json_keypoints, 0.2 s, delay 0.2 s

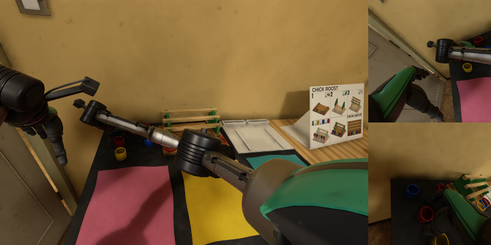R 691 -190 841, 16 6 -99, 38 -93 0, 61, tips 15 10 124, 24 86 125, 6 85 125, -10 40 66, -21 39 60. L 538 -14 1006, 0 0 -100, -100 0 0, 96, tips 15 12 123, 21 -106 124, 4 -106 125, -13 -107 122, -28 -104 102. Base. Head -38 28. Camera 134 -56 1300, 62 -54 -56, -61 -79 9
{"right": {"points": [672.5, -197.9, 959.3, 675.9, -152.9, 841.0, 706.3, -227.6, 841.0], "thumb": [15.1, 10.1, 124.5], "index": [23.8, 86.1, 125.4], "middle": [6.5, 85.4, 125.2], "ring": [-9.8, 39.9, 66.0], "little": [-21.4, 38.9, 59.7]}, "left": {"points": [538.6, -13.7, 1126.2, 480.5, -13.7, 1006.3, 596.5, -13.7, 1006.2], "thumb": [15.0, 12.0, 123.1], "index": [21.1, -105.7, 124.2], "middle": [4.0, -106.2, 125.3], "ring": [-12.6, -106.9, 121.5], "little": [-28.1, -104.4, 102.2]}, "base": [0.0, 0.0, 0.000], "head": [-0.662, 0.490]}

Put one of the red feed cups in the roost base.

{"right": {"points": [672.7, -198.0, 951.8, 675.9, -152.4, 833.5, 706.9, -228.2, 833.5], "thumb": [15.0, 9.1, 124.5], "index": [23.8, 84.5, 125.6], "middle": [6.5, 84.9, 125.0], "ring": [-9.8, 40.0, 65.8], "little": [-21.2, 39.5, 59.8]}, "left": {"points": [538.4, -13.8, 1126.3, 480.4, -13.8, 1006.3, 596.4, -13.8, 1006.2]}, "base": [0.0, 0.1, 0.000]}
